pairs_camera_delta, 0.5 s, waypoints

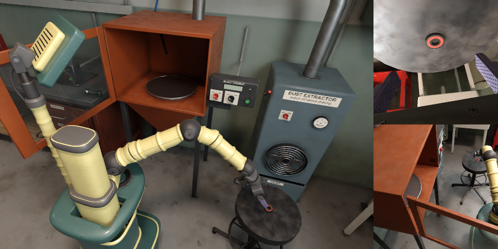R 383 355 1077, 50 71 50, 5 -59 80, 110. Camera 1636, 3 -80 -60

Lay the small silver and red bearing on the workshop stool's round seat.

position x=-6 y=-4 z=-4 rotation rx=+0.0 ry=-0.3 rz=+0.4
